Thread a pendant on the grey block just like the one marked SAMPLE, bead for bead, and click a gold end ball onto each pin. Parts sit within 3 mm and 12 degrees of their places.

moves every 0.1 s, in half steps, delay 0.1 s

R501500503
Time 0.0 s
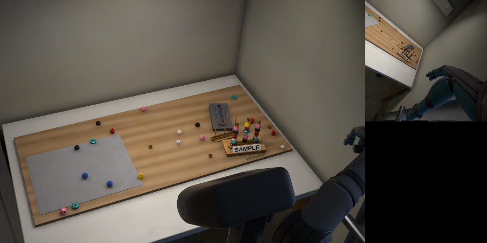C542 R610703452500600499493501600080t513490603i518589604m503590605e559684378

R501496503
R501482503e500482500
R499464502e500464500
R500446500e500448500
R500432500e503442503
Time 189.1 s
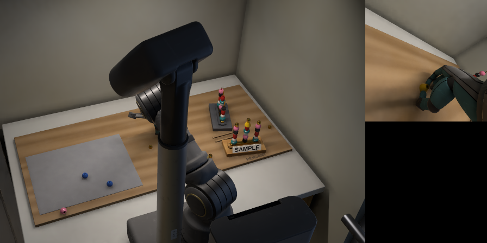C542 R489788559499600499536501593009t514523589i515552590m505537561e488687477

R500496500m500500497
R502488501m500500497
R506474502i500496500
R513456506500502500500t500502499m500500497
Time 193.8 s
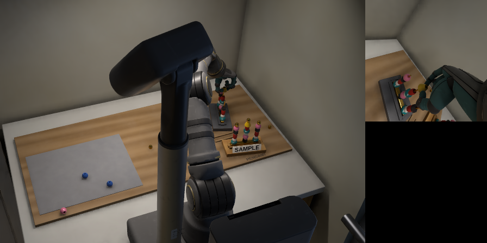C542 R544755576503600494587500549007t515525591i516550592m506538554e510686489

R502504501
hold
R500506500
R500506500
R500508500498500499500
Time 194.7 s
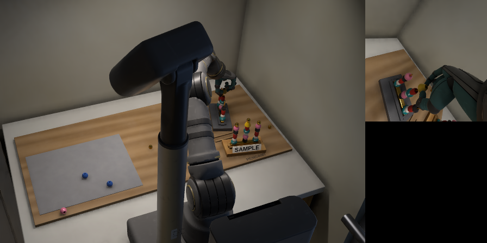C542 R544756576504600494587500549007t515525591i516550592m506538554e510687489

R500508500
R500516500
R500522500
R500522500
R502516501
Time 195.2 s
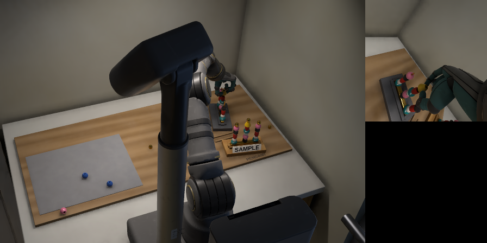C542 R544759576504600494587500549007t515525591i516550592m506538554e510688490

hold
hold
R500502500
hold
hold
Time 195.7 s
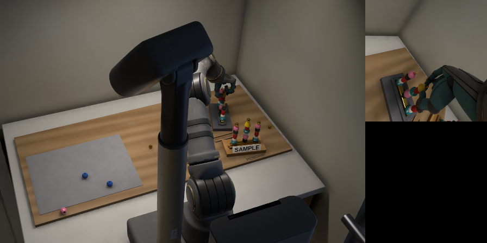C542 R544760576504600494587500549007t515525591i516550592m506538554e510688490

hold
hold
Re507494498
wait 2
R501500498
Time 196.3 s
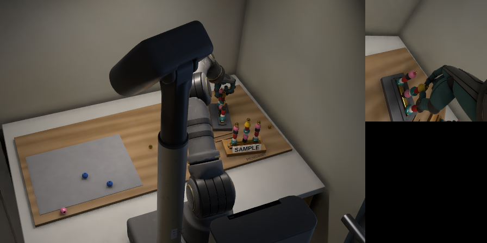C542 R544760576504600494587500549007t515525591i516550592m506538554e510688490

hold
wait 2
R500498500t499501499i500495497
R500496500t500501500i500498499
Rt500499500i500501500
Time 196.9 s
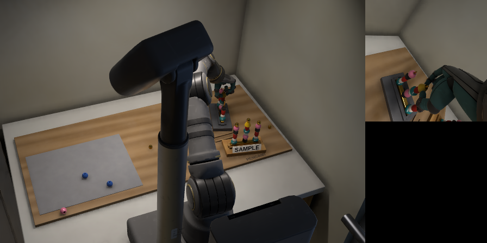C542 R544760576504600494587500549007t514524591i515550592m506538554e510688490

R500496500t500499500i500502500
R500496500t500497500i500503500
R500492500t500497500i500503500
R500476500t499493500i499509500m500499504
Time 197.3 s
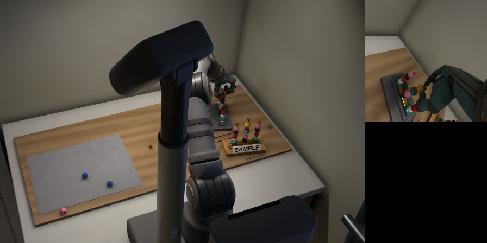C542 R544760576504600494587500549011t514522591i515553592m506538554e510687490

R497456497t498491500i498513500m500499506
R488438490500494500500i498511499m500499506
R474432478500486500500t500496499m500500504
R457446464498472499500t500499500m500500503
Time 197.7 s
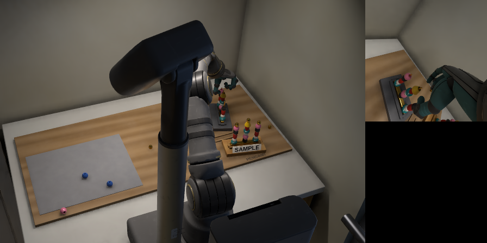C542 R543752575504600494586500551025t513513591i513565591m506536560e510684487

R443466452498460499500
R436482446497452497500
R431492442497448497500
R428496439497446497500
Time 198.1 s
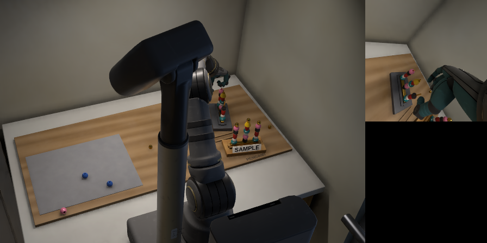C542 R534748567506600494572499569025t513513591i513566591m506536562e509674476

R425498437497446497500
R424496438497446497500
R425496440497446497500
R427496441497446497500
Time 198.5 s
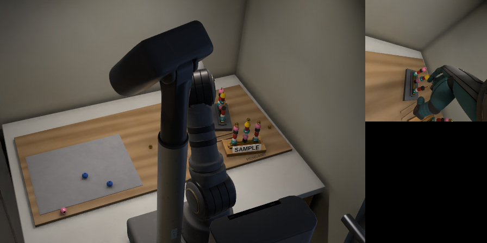C542 R522747558510599496550499587025t513513591i513566591m506536562e511667465

R427500441495446496500
R427502441495446496500
R425504440497446497500
R425504440498446496500
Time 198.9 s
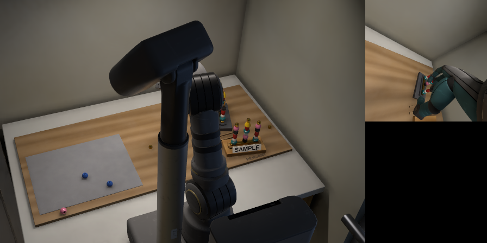C542 R511747549513599497523500597025t513513591i513566591m506536562e514663456

R427504438501446493500
R425506440502446491500
R427508441503446490500
R426510442505448491500
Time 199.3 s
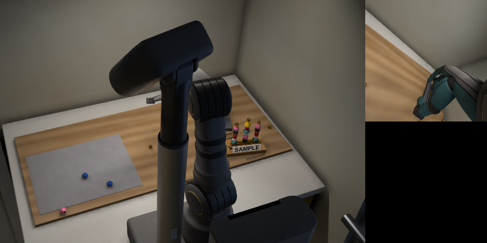C542 R500748540517598502495498600025t513513591i513566591m506536562e517661449

R424512441505448491500
R423514440505448491500
R423514440503446490500
R424516441503446490500
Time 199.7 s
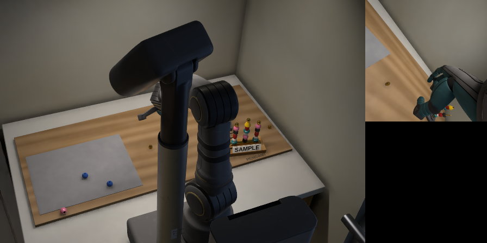C542 R488750532521597511467496594025t513513591i513566591m506536562e520661445

R426518442503446490500
R426516442505448491500
R424516441505448491500
R425516440505448491500
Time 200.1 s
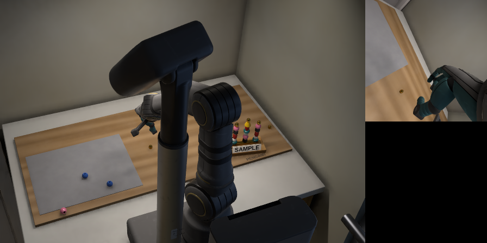C542 R477752523522596519443497582025t513513591i513566591m506536562e520660443

R425516440505446491500
R427518438505446491500
R429518438505446491500
R431518436505446491500
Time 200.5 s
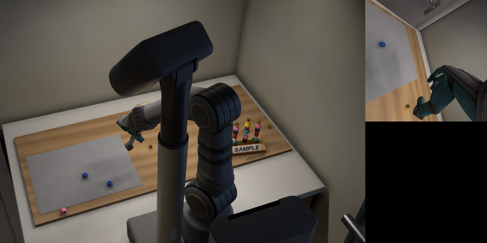C542 R465755514520594528422498562025t513513591i513566591m506536562e519660442

R432518432506448492500
R433518433510448495500
R438520434510450498500
R439520433511450499500
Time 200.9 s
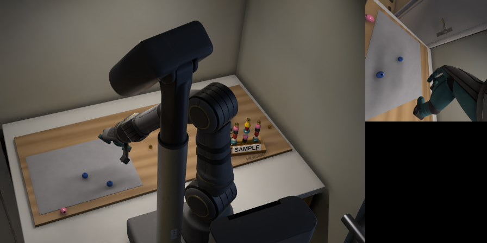C542 R454757504515592537408499539025t513513591i513566591m506536562e518661443

R440522431510450501500
R448518438510456501500
R459514450507464501500
R468510460504472501500
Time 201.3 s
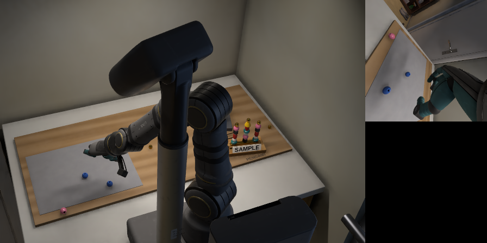C542 R446761495505589545401498516025t513513591i513566591m506536562e515661443

R476510469503478500500
R479510472503480500500e497504513
R476510469504478501500e500506521
R467514459506470502500e502506541
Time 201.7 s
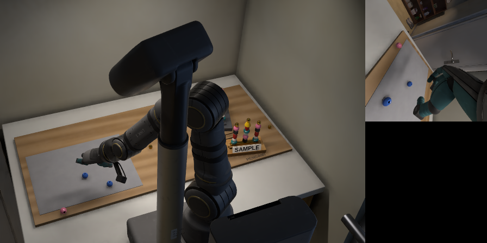C542 R442762490501588547400498505025t513513591i513566591m506536562e514661444

R454518443509460502500e497510560
R443524431510450503500e494516579
R437524423512446505500e488522589
R438524424512446505500e482528590
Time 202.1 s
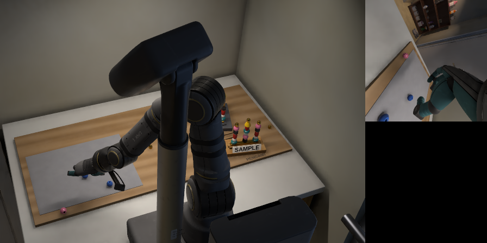C542 R434766481490586551402498483025t513513591i513566591m506536562e512663454

R440526426512446502500e474536590
R440530428512446502500e468546594
R445536432510448501500e464554592
R459544447507462501500e462560588
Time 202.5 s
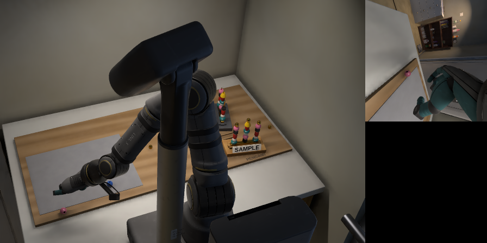C542 R424770470475582551410500456025t513513591i513566591m506536562e508669467

R473548461504476501500e465558575
R486536480e475544552
R495522490
hold
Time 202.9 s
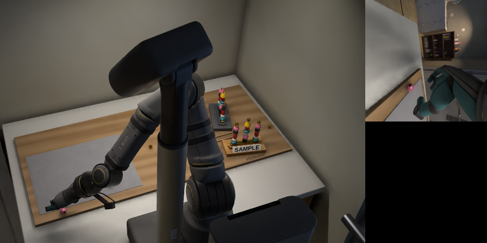C542 R420776465469581550415501447025t513513591i513566591m506536562e503676476

hold
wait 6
R503498503i500500501
Rt501498503i500503505
Rt501492510i499511511
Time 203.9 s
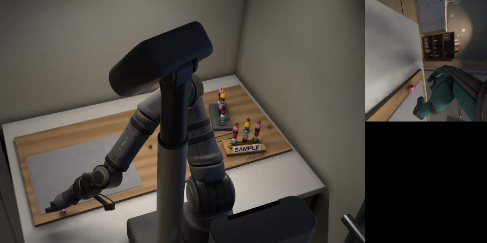C542 R421776465469581550415500447026t513513591i513567593m506536562e503677477

Rt501484513i499518512
Rt499481509i500516507
Rt501484503i501508502
Rt499492499i501505499
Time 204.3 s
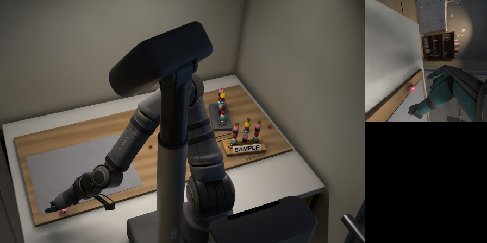C542 R421776465469581550415500447057t514491604i513586604m506536562e504677477

Rt499496499
hold
hold
hold
hold
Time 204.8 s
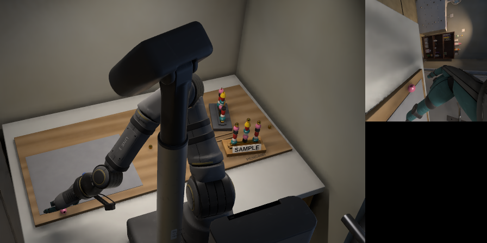C542 R421776465469581550415500447061t512489603i513589603m506536562e504677477

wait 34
R502502501t500501500i500496501
R499506502t500507502i500487502e498510512
R499512502t500512501i500483501e496518520
R499518502t500515501i500485501e495526527
R499522502i500488500e493530530
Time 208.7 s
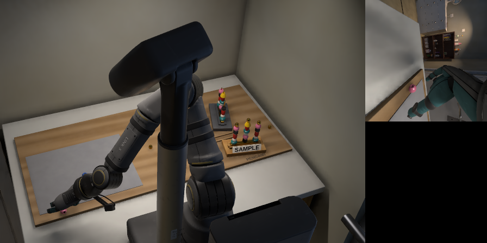C542 R420778465469581550415500447041t513500605i513573605m506536562e503679479

R500524500t500510499e493532530
R500524500t500512500i500495500e493532530
R500522500t500506500e494532529
R502518501i500495499m500500499e497528526
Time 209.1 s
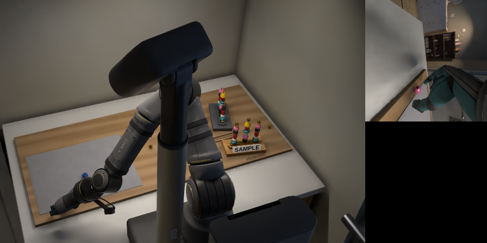C542 R420782465469581550415500447026t513513605i513565605m506536562e502684484

R502514501i500498500m500500501e500524521
Rt500504500i500498500e501518514
Rt500503500i500498500m499500500
Rt500502500i500499500
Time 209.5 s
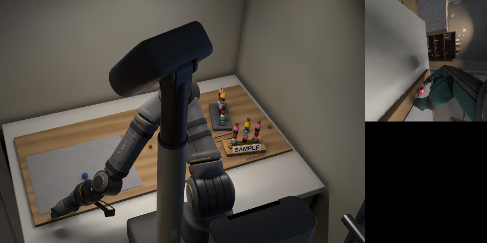C542 R420784465469581550415500447022t513515605i513562605m505536563e502687487

Rt500502500i500498500
Rt500506499i500495499m500500499
Rt500501500i500501500m500500501
Rt500502500i500499500
R499500502t500504500i500497500
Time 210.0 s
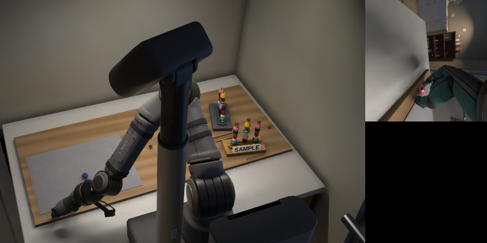C542 R420784465469581550415500447018t513518604i513561605m505536562e502687487

Ri500492500e502508507
Rt500504500i500497500
Rt500504500i500497500
Ri500496500
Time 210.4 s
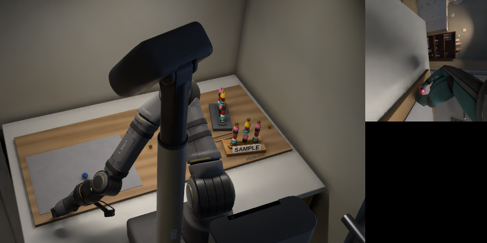C542 R420784465469581550415500447011t513522604i513556605m505536563e502688487

Rt500504500i500497500
R502496501t500501500i499500500
R502492501t500504499i500497499m500500498e506502505
R500484503i500497499m501500497e512500505
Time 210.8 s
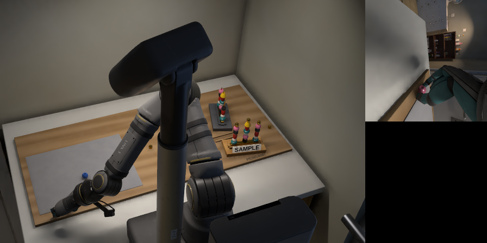C542 R420783465469581550415500447007t513525604i513554605m505536562e502688488

R499480504e515498504
Rm500500497e512496502
hold
Rm500500498
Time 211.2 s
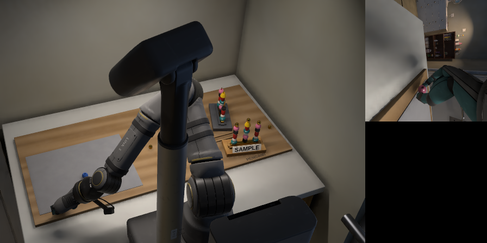C542 R420781466469581550415500447006t513526604i513553605m505537559e504687488

hold
R502498501
hold
R500494503
R495480512497510500500
R490464528494522500500
R484446547492534501500
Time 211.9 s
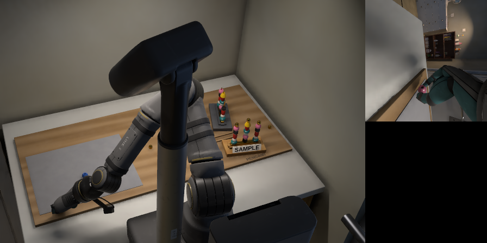C542 R419780467470581550414500448006t513526604i513553605m506537558e505686487

R484438565489544501500
R487442583487550500500
R492452596487552500500
R499466607487552500500
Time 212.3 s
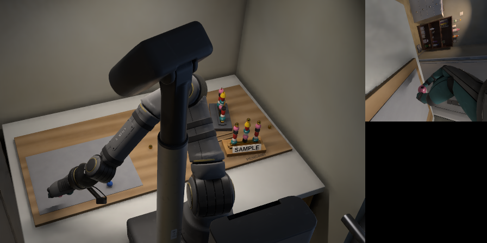C542 R417772476481584550405498469006t513526604i513553605m506537558e507679481

R504474610486552501500
R505478612486554501500
R505480615486554501500
R503480615487554500500
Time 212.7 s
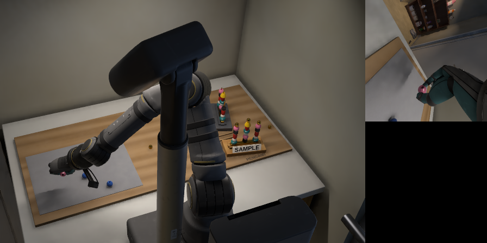C542 R418768493495588547400496497006t513526604i513553605m506537558e508677479

R504478616487554500500
R504478616487554500500
R507480613487552500500
R515484609486552501500
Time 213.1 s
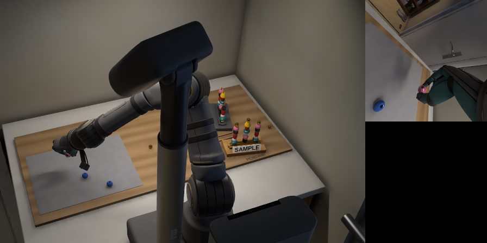C542 R419765510508591540403497525006t513526604i513553605m506537558e506678480

R523490603486550501500
R529496587481540504500
R531500568475530511500
R534504552468518520500
